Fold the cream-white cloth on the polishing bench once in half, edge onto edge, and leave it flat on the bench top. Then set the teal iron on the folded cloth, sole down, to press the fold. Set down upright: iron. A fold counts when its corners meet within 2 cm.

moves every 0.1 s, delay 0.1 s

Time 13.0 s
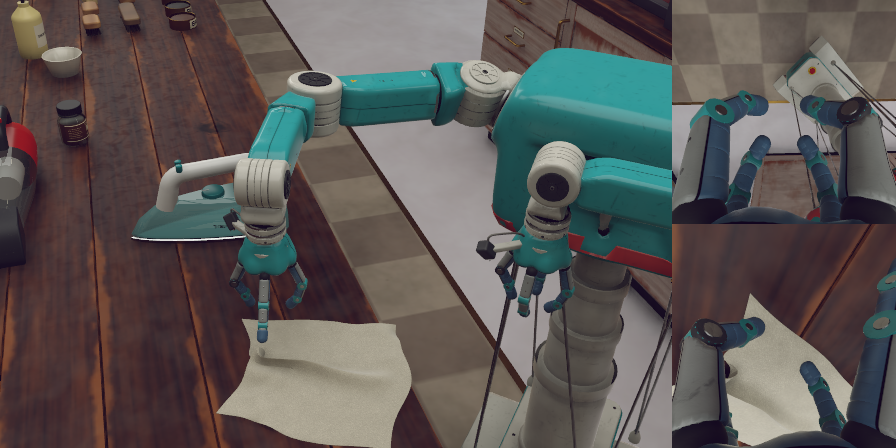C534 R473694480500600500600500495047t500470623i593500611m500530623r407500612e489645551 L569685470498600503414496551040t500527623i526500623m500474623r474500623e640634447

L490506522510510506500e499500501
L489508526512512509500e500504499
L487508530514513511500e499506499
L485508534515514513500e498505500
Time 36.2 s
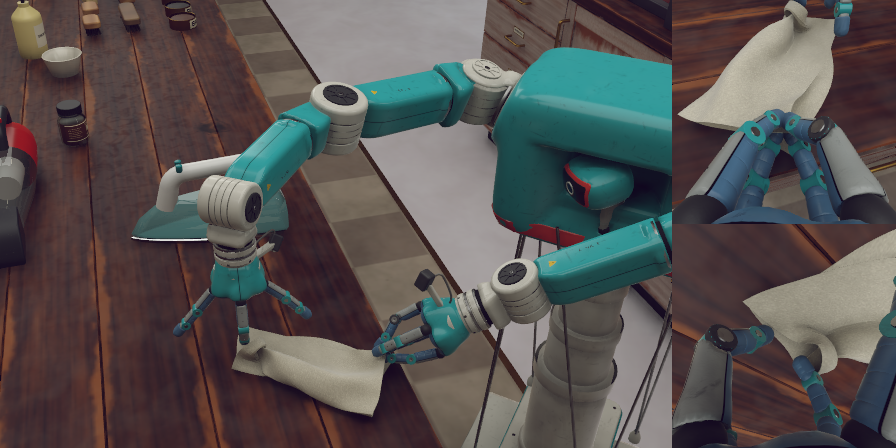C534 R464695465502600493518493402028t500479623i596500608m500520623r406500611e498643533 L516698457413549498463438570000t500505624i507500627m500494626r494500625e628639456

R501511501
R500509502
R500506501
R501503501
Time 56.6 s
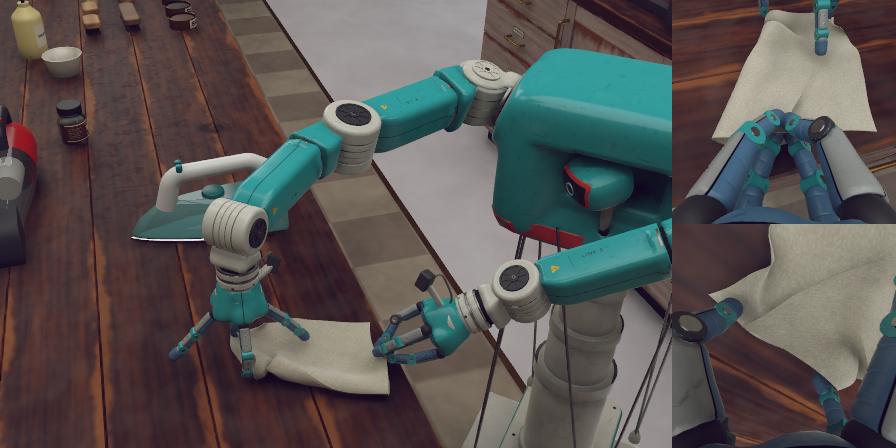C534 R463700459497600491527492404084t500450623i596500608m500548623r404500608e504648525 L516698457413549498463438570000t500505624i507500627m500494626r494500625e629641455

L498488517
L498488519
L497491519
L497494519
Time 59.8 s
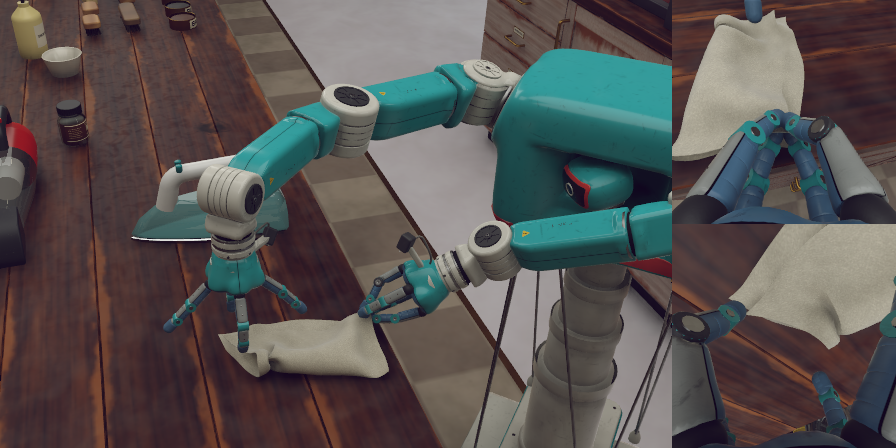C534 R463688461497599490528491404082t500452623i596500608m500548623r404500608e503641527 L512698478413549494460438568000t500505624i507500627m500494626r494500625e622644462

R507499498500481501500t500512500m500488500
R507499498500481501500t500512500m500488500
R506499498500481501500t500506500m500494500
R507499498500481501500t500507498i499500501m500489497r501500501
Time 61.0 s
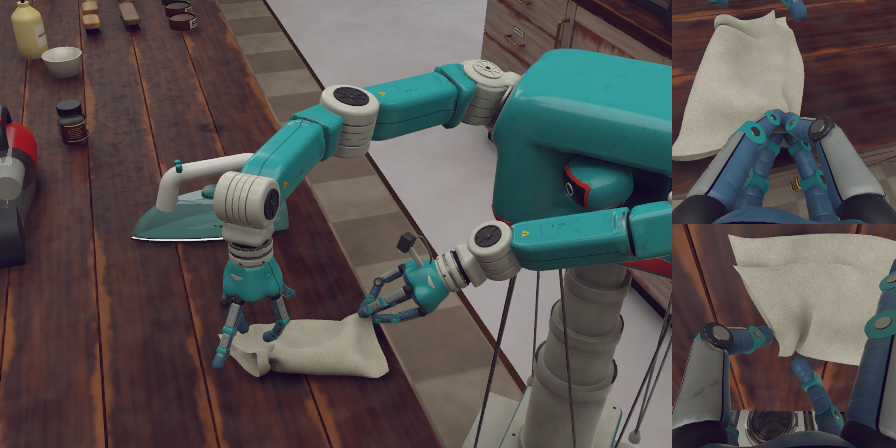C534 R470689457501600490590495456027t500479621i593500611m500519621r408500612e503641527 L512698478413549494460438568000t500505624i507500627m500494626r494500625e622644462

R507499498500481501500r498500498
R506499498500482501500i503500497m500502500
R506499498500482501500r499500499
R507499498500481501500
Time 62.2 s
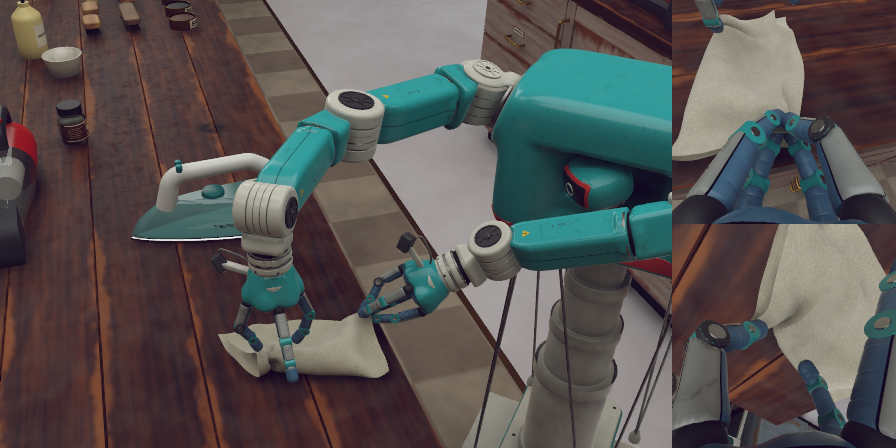C534 R477689454502600492596500528041t500473623i593500611m500527623r404500608e505642524 L512698478413549494460438568000t500505624i507500627m500494626r494500625e622644462

R500499501
R502504502
R504509503i502500498
R503512502
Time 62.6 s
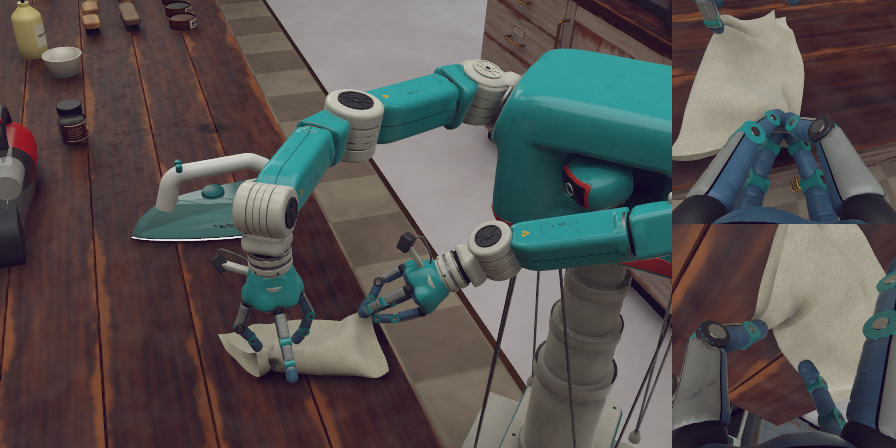C534 R478690454502600492596500528041t500473623i592500612m500527623r404500608e504642525 L512698478413549494460438568000t500505624i507500627m500494626r494500625e622644462

R501513501i502500498
R500513500i502500498
R500512501
R500510501
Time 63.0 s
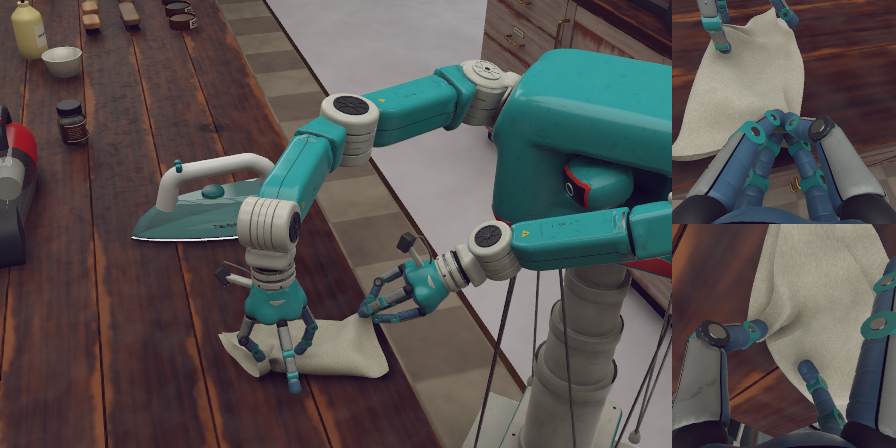C534 R478697454503600493596500528041t500473623i590500613m500527623r404500608e503646526 L512698478413549494460438568000t500505624i507500627m500494626r494500625e622644462

R499509501
R500507501i504500497
R500505501
hold
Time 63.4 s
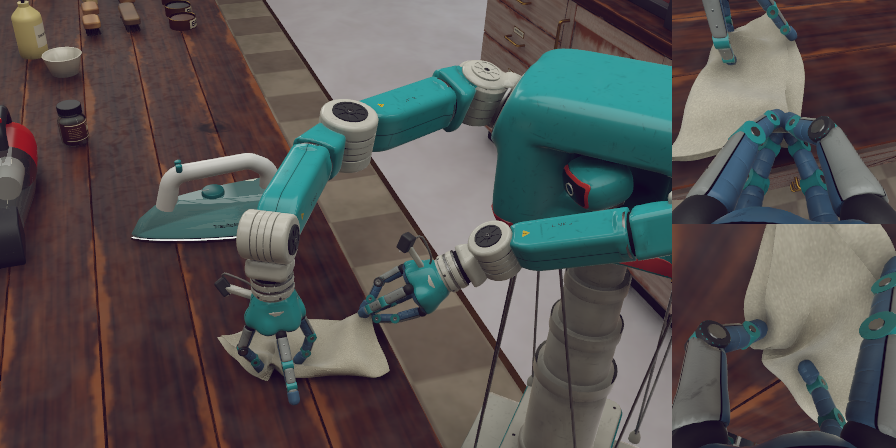C534 R478701454502600492596500528041t500473623i590500614m500527623r404500608e503647526 L512698478413549494460438568000t500505624i507500627m500494626r494500625e622644462

Ri503500497
Ri503500497
Ri503500497
hold
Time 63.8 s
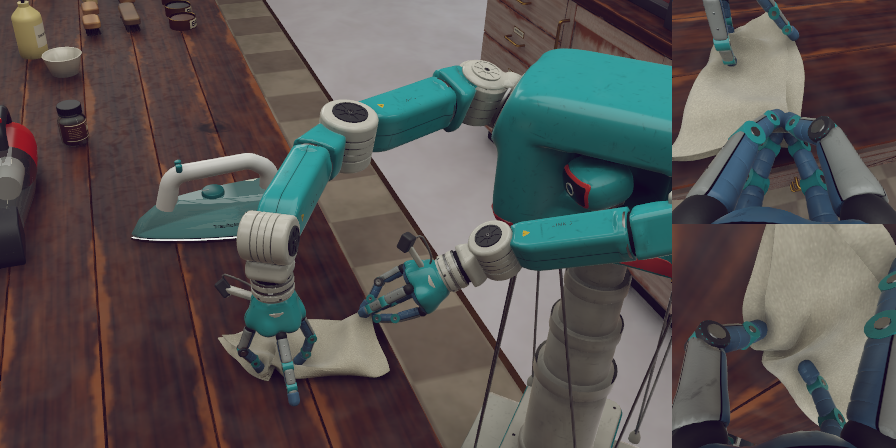C534 R478701454502600492596500528041t500473623i593500612m500527623r404500608e503648526 L512698478413549494460438568000t500505624i507500627m500494626r494500625e622644462

Rt500494500m500505500
R499501500t500484500m500515500
R498501500t500482500m500517500
R498500500t500484500m500516500
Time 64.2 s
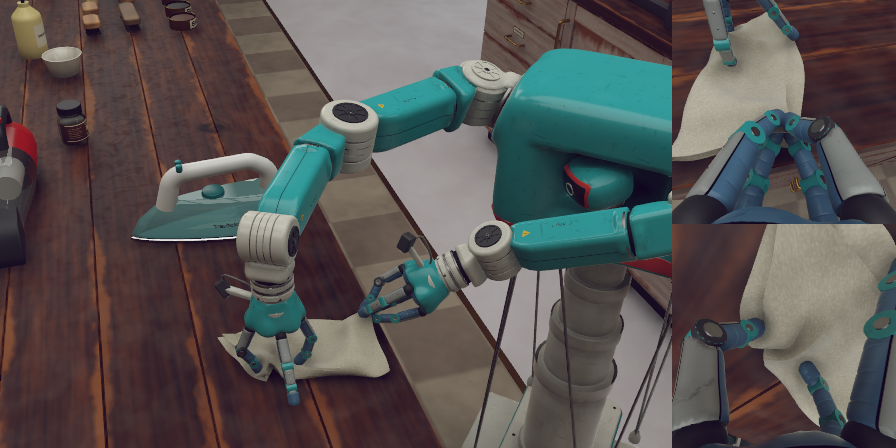C534 R477701454502600492596500528055t500465623i593500611m500533623r404500608e503648525 L512698478413549494460438568000t500505624i507500627m500494626r494500625e622644462

R498500500t500490500m500513500
R498500500
R498500500t500503500m500495500r501500501
R498500500t500515499i501500499m500479497r504500504
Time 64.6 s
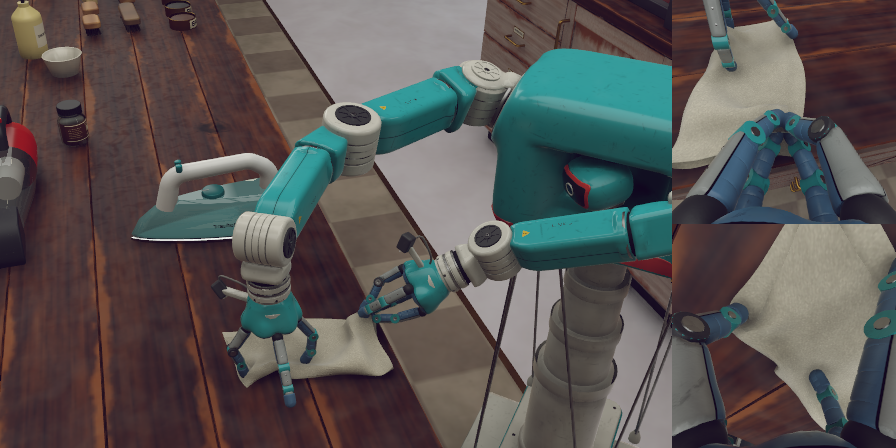C534 R476701454502600492596500528078t500453623i593500611m500545622r404500608e504648524 L512698478413549494460438568000t500505624i507500627m500494626r494500625e622644462

R498500500t500524496i498500501m500466491r505500504
R497500500t500524494i496500503m500467488r505500504
R498500500t500515496i495500503m500482494r505500504
Rt500505500i497500502m500497502r505500504
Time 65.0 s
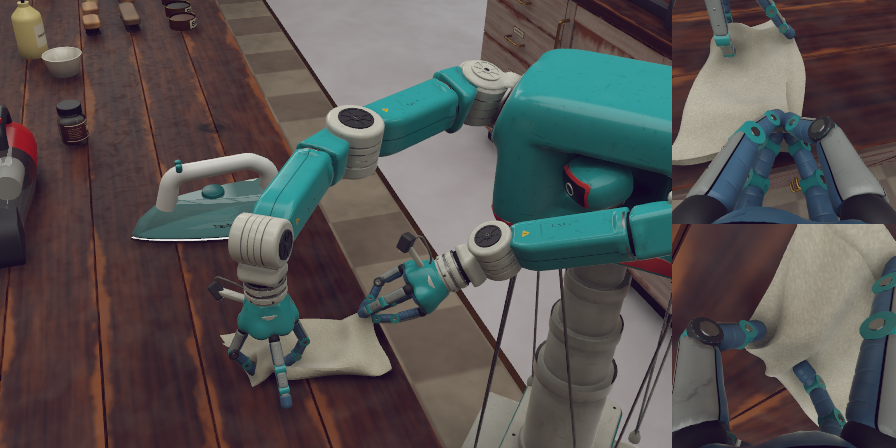C534 R475702453502600493596500528021t500478618i588500615m500512614r409500613e506649523 L512698478413549494460438568000t500505624i507500627m500494626r494500625e622644462

Rt500499503i497500502m500505506r506500504
R500499500t500497503m500506505r506500504
Rt500499502i499500500m500503503
Rt500501501i502500499m500501502r503500502
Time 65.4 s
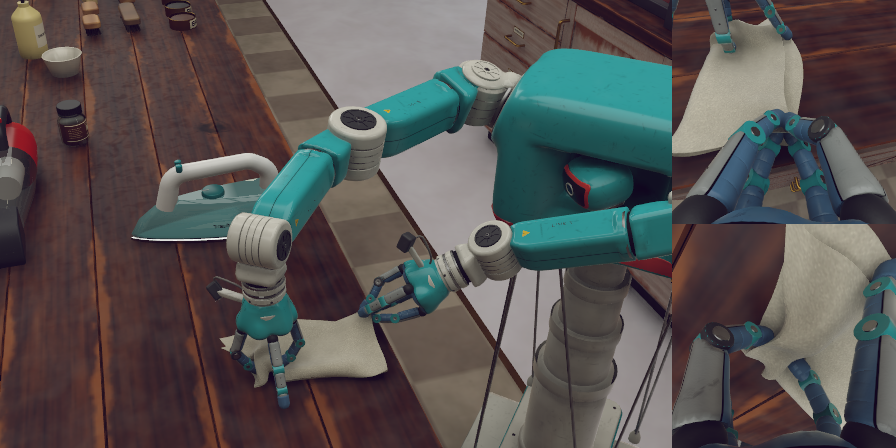C534 R475701453502600493596500528022t500479621i586500617m500515619r415500617e506649522 L512698478413549494460438568000t500505624i507500627m500494626r494500625e622644462

Rt500505500i503500498m500495500r501500500
Rt500507498i502500499m500491497r501500500
Rt500504499m500495499r502500501
Rt500500501m500499501r503500502
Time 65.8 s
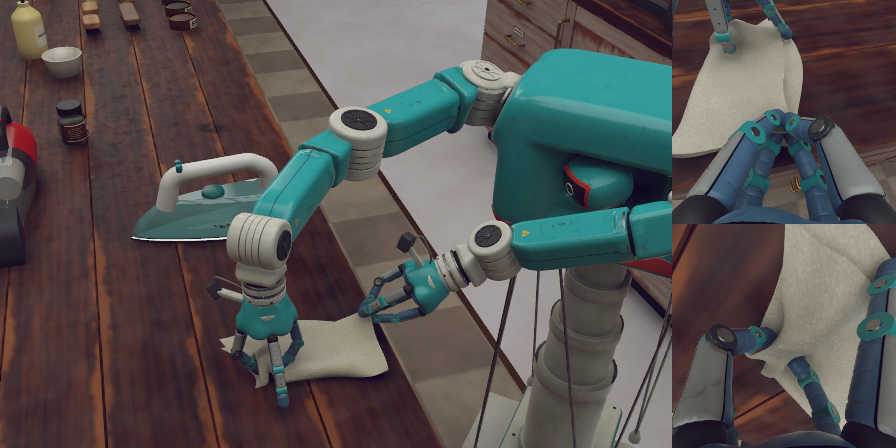C534 R475701453502600493596500528014t500484620i587500616m500511619r418500618e506649522 L512698478413549494460438568000t500505624i507500627m500494626r494500625e622644462

Rm500503502r501500500
Rt500498502i502500499m500503502r498500499
Ri503500498r494500497
Ri504500497r493500496
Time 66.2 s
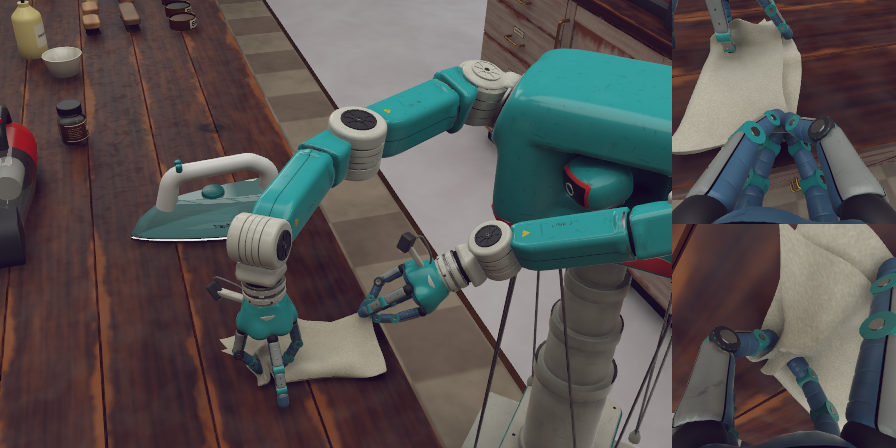C534 R475701453502600492596500528015t500484621i588500615m500512621r418500619e506649522 L512698478413549494460438568000t500505624i507500627m500494626r494500625e622644462

Rr495500496
Rt500494502i503500497m500506502r497500497
Rt500484502i504500497m500517503r493500495
Rt500476502m500527502r493500495
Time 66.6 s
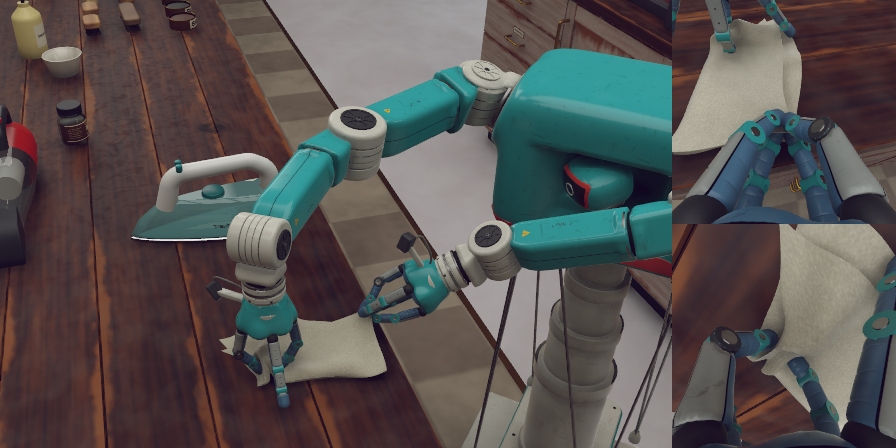C534 R475701453502600492596500528017t500483622i591500613m500514621r414500617e506649522 L512698478413549494460438568000t500505624i507500627m500494626r494500625e622644462

R500500501t500477501i506500495m500526501r494500495
Rt500481499i503500497m500523499
Rt500487499i503500497m500518499r495500496
Rt500491499m500514499
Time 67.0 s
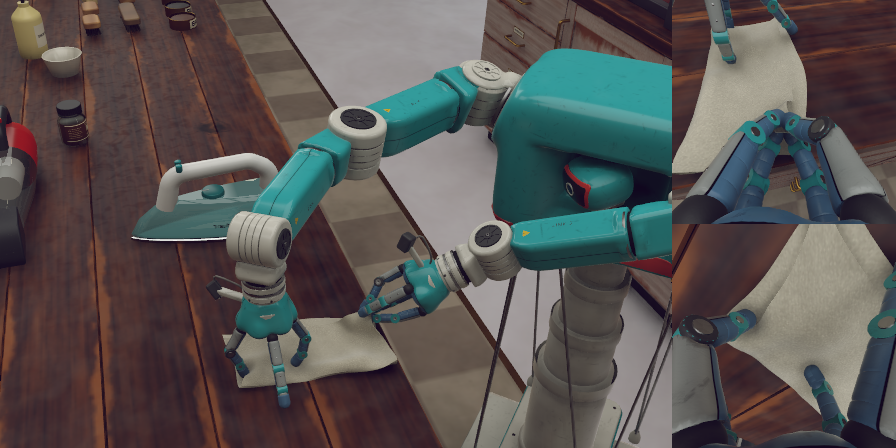C534 R475701453502600492596500528071t500457623i595500610m500541623r408500612e506649522 L512698478413549494460438568000t500505624i507500627m500494626r494500625e622644462

hold
Rt500501500m500498500
Rt500512500i497500503m500482499r501500501
Rt500522497i495500504m500469494r504500503
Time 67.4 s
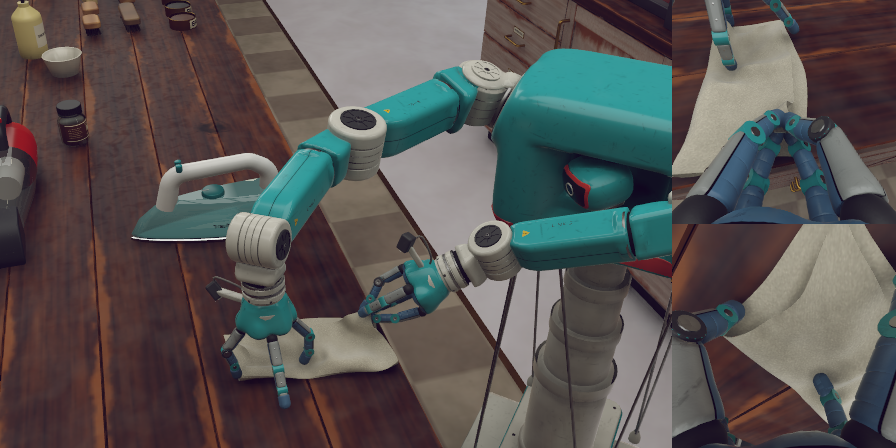C534 R475701453503600492596500528082t500453622i596500608m500548622r404500609e506649522 L512698478413549494460438568000t500505624i507500627m500494626r494500625e622644462

Rt500525495i495500504m500464490r506500505
Rt500518496i495500504m500477494r505500504
Rt500488503i504500496m500518505r496500497
Rt500479505i505500496m500529508
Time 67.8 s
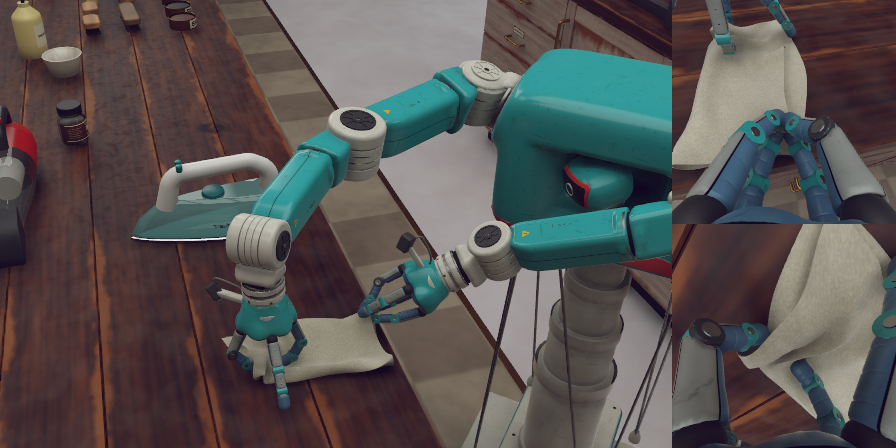C534 R475702453503600493596500528023t500478618i591500613m500514616r409500613e506649522 L512698478413549494460438568000t500505624i507500627m500494626r494500625e622644462

hold
Rt500489501m500515501
Rt500494500m500510500
Rt500496500m500508500
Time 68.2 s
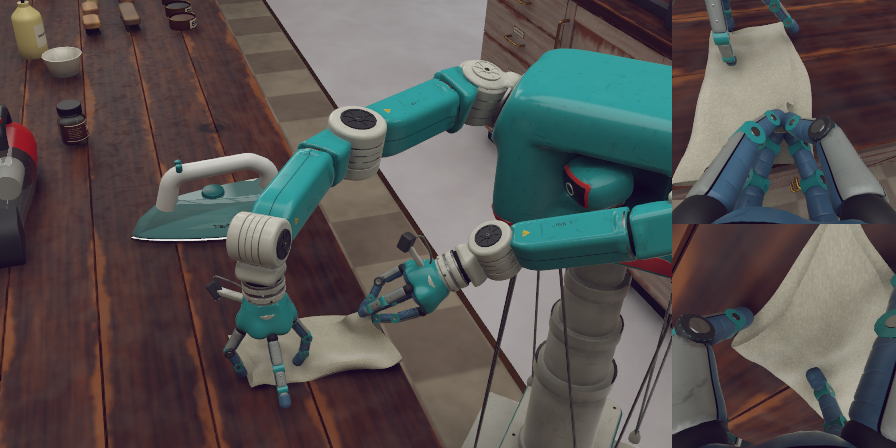C534 R475701453502600492596500528071t500457623i596500609m500541623r404500609e506649522 L512698478413549494460438568000t500505624i507500627m500494626r494500625e622644462

Rm500506501
hold
hold
R501499500499500503500t500502500m500502501
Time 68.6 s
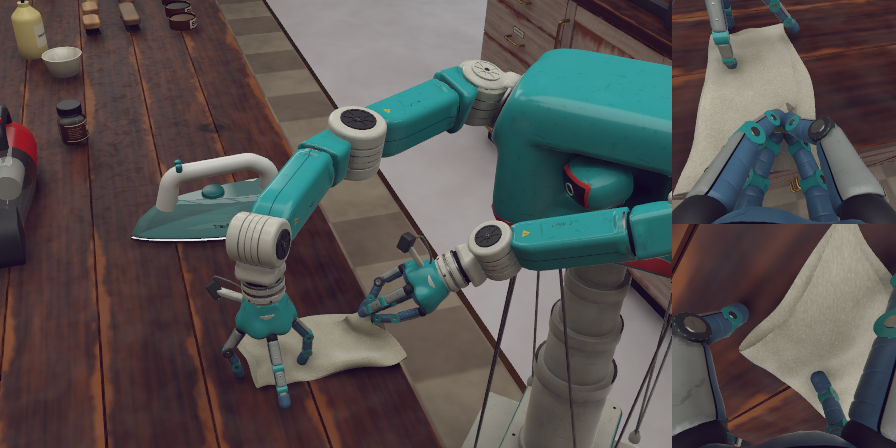C534 R475701453503600492596500528079t500454623i596500609m500546623r404500609e506649522 L512698478413549494460438568000t500505624i507500627m500494626r494500625e622644462

R501499500498500506500t500503500m500501501
R498499501498500507500m500500501
R495499500498500507500
R492499498498500507500m500498500
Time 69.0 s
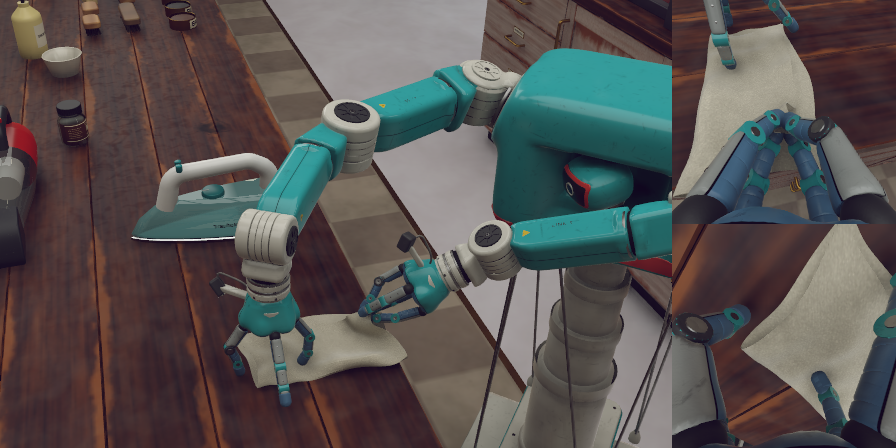C534 R474700453495599490596507528078t500456623i596500609m500548623r404500609e503647526 L512698478413549494460438568000t500505624i507500627m500494626r494500625e622644462

R490499498498500508500m500496500
R488500498498500508500m500495500
R488500498498500507500m500495500
R492500499m500494500 Le501505498
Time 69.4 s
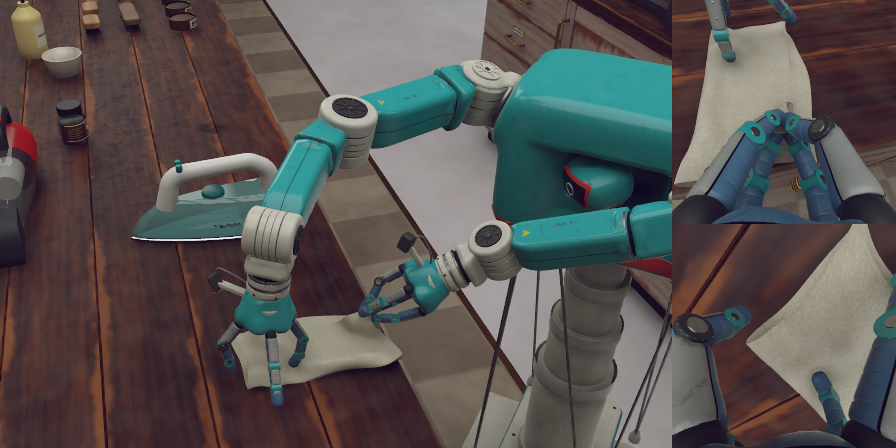C534 R471699452487598488595516528077t500457623i596500609m500547623r404500609e502646527 L512698478413549494460438568000t500505624i507500627m500494626r494500625e622644462

Rm500495501 Le502510496
R498501500m500496501 Le503513495
R495500500500500502500 L499499500
R491500499499501504500 L497499499
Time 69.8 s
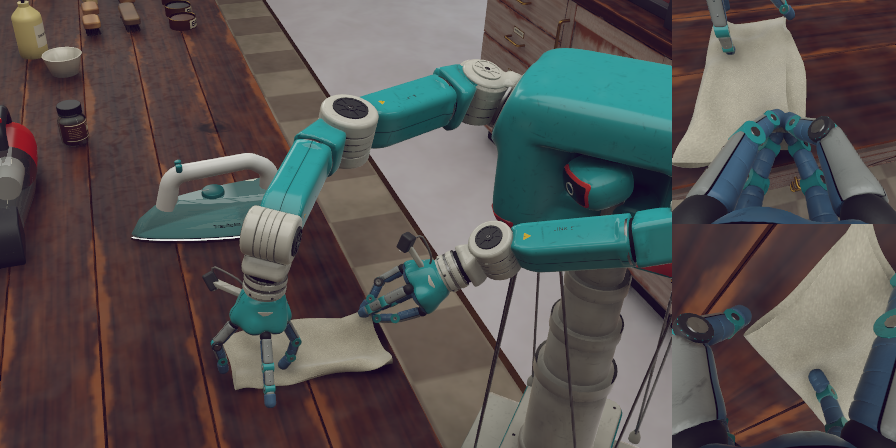C534 R469699451484598487594519528072t500457623i596500609m500542623r404500609e503646526 L512698478413549494460438568000t500505624i507500627m500494626r494500625e623648460

R490500498499501504500 L495499499
R490500498499500503500m500500501 L495498500
R493501498 L496498500e499503502
L498499500e500505500
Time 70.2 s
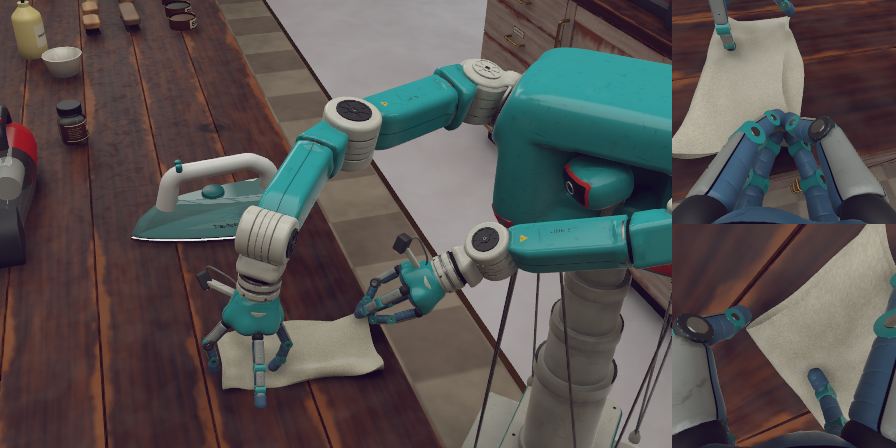C534 R465699450480597486593523527071t500457623i596500609m500542623r404500609e504646524 L510698478413549494460438568000t500505624i507500627m500494626r494500625e622648462

R497501500m500501500 Le499504500
hold
hold
hold
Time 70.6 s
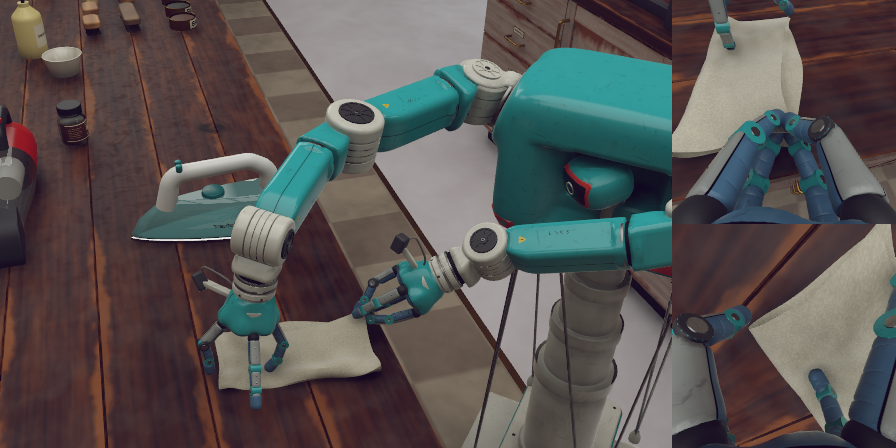C534 R464698450480597486593523527073t500457623i596500609m500543623r404500609e505647524 L509698477413549494460438568000t500505624i507500627m500494626r494500625e622649462

hold
R500492501m500501501
R499482501
R499474502500501501500
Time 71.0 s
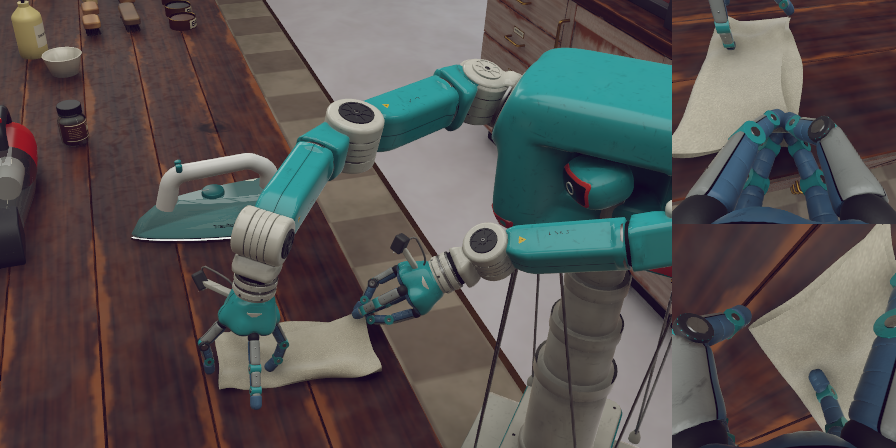C534 R464697450480597486593523527073t500457623i596500609m500543623r404500609e505645524 L509698477413549494460438568000t500505624i507500627m500494626r494500625e622649462

R499472506500502500500
R496477512500507498500m500499499
R494484517500512496500
R494487521500515495500
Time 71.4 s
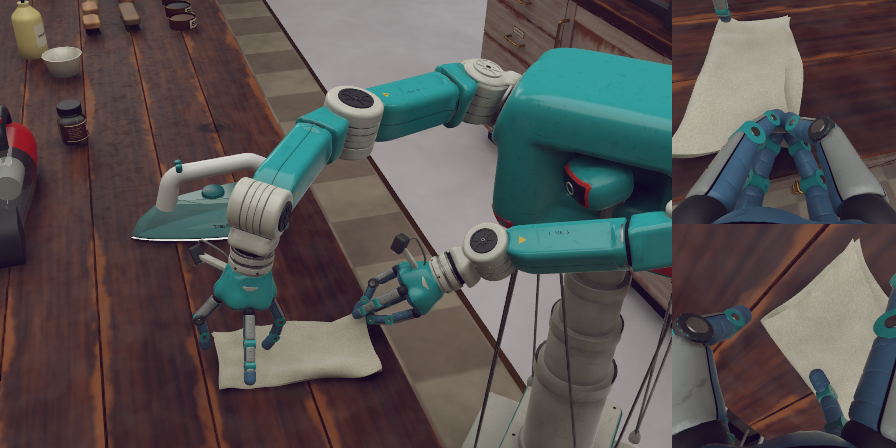C534 R463687454481597487596521520073t500457623i596500609m500543623r404500609e503640527 L509698477413549494460438568000t500505624i507500627m500494626r494500625e622649462

R493487524500516494500
R492488526500516494500
R492488526500516494500
R492488524500515495500
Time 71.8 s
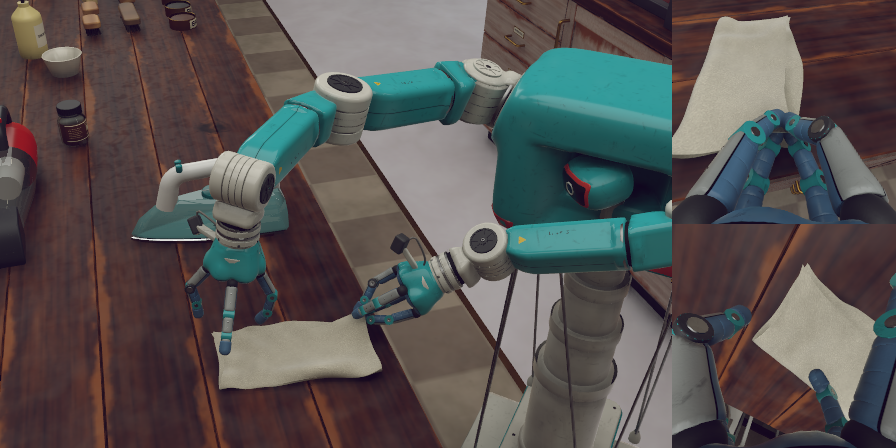C534 R459682464487599491599513497073t500457623i596500609m500543623r404500609e498637535 L509698477413549494460438568000t500505624i507500627m500494626r494500625e622649462

R493489522500514495500
R494492518500511496500
R496494513500508497500
hold
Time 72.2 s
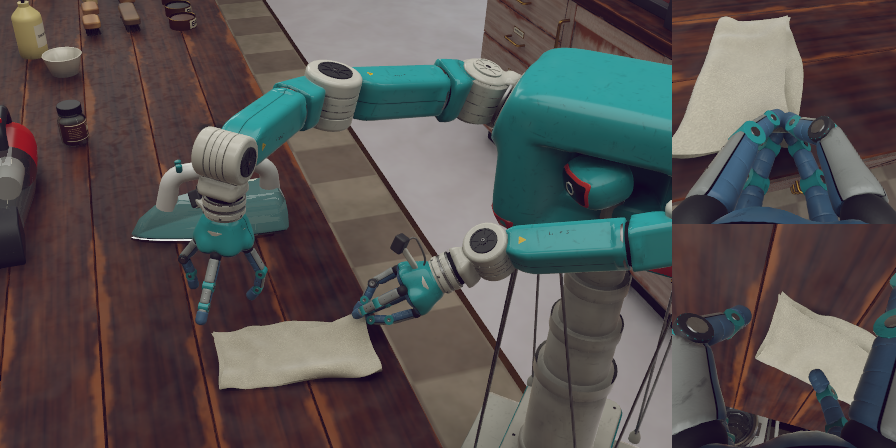C534 R457679473492599493597506478073t500457623i596500609m500543623r404500609e496635540 L509698477413549494460438568000t500505624i507500627m500494626r494500625e622649462

hold
hold
R499492508500501500500 Lt500489494i480500488m500519488r517500489
R498485515501503499500 Lt500499497i493500493m500507493r505500494
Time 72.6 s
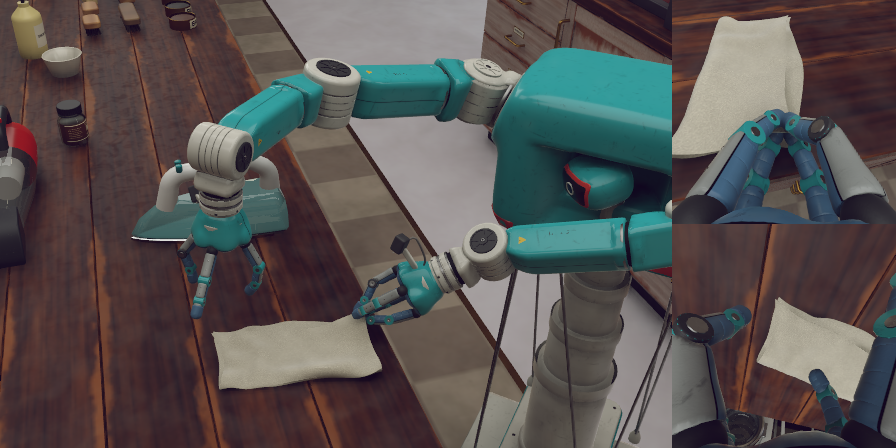C534 R456679473493599493597505476073t500457623i596500609m500543623r404500609e495635540 L509698477413549494460438568000t500505624i507500627m500494626r494500625e622649462

R497482518501504498500 Lt500510499i507500496m500492497r491500498
R497481518501504498500 Lt500513500i512500497m500488497r487500498
R497481519501504499500 Lt500513500i513500498m500486498r487500499
R496481520501504499500 Lt500507500r491500500
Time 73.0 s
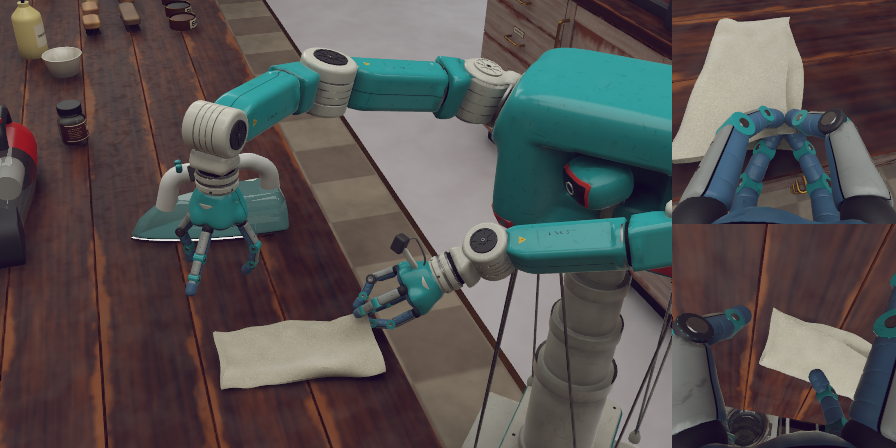C534 R455671481495600495595503470073t500457623i596500609m500543623r404500609e493631547 L509698477413549494460438568016t500516623i514500623m500486623r486500622e622649462

R497481520502504498500 Lt500502500i504500500m500496500r496500500
R497480519502504498500 L501498501i501500501m500500501r500500501
R496481519501505498500 L508496501
R496481519501505498500 L516494502e509489489
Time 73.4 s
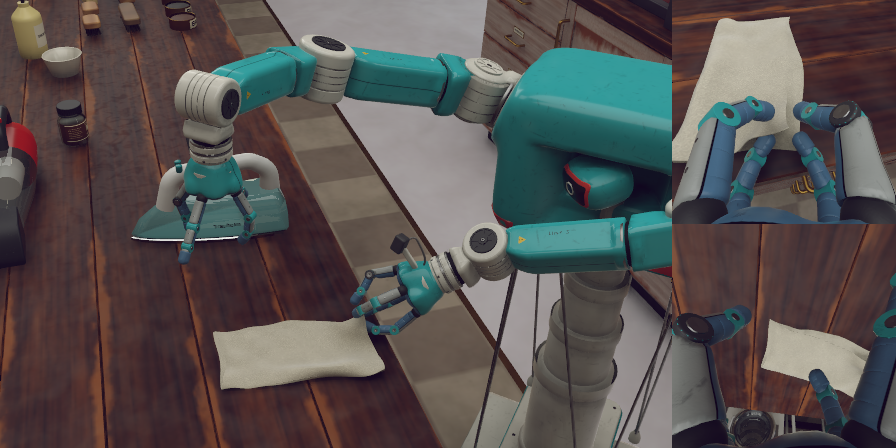C534 R454665489497600497594502465073t500457623i596500609m500543623r404500609e493628550 L509698477413549494460438568026t500520623i520500623m500480623r480500623e622649462

R497481519502504499500e501490508 L520494502e512489486
R498482519502504499500 L521494502e512494486
R497482517501504499500 L522493502e514496485
R497486515501503499500 L525492503e517493484
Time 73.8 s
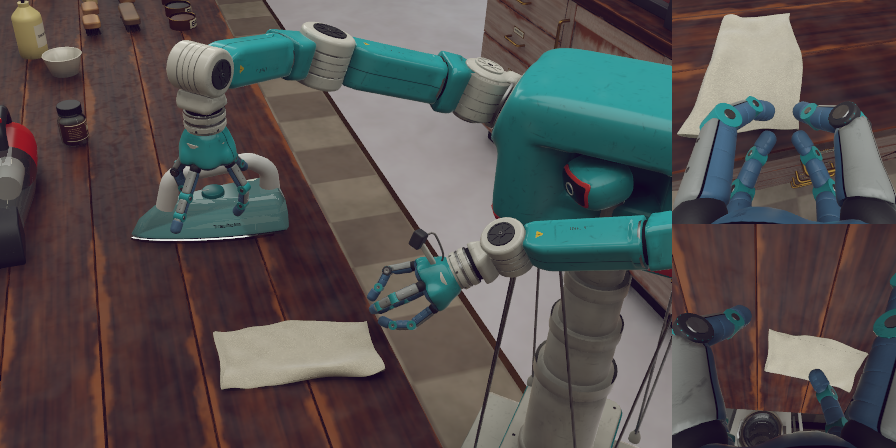C534 R452657497499600499591501459073t500457623i596500609m500543623r404500609e493624554 L517696478413549494460438568025t500519623i520500623m500481623r481500623e627645456

R499491509 L533488504500500499500e523492480
L540485504e527491477
Re501499501 L546484504e531487479
L547483505
